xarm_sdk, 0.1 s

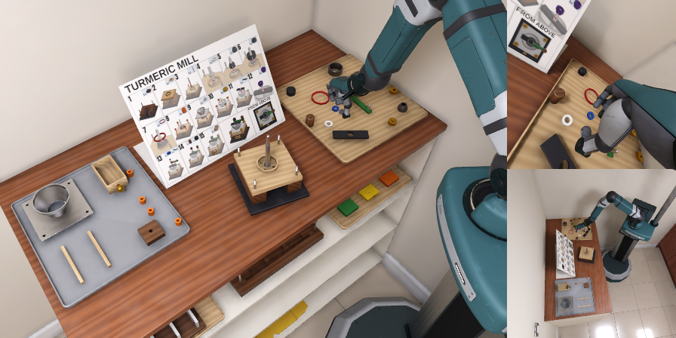R 257 -521 69, 0 1 -100, 33 -94 -1, 27, tips 16 19 107, 16 77 108, 6 44 74. Base. Camera 516 454 1029, -1 -62 -78, -100 3 -1
arm.set_servo_cartesian([256.7, -520.8, 68.7, -179.6, 0.0, 19.1])
arm.set_gripper_position(235)
arm.move_thumb(16.3, 18.7, 107.1)
arm.move_index(15.9, 76.9, 108.5)
arm.move_middle(6.1, 43.7, 74.2)
base.move(0.0, 0.0, 0.0)

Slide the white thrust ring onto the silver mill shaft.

arm.set_servo_cartesian([269.3, -518.6, 53.6, -179.6, 0.0, 20.6])
arm.set_gripper_position(210)
arm.move_thumb(16.3, 21.7, 106.1)
arm.move_index(15.9, 73.9, 107.5)
arm.move_middle(6.2, 43.0, 74.6)
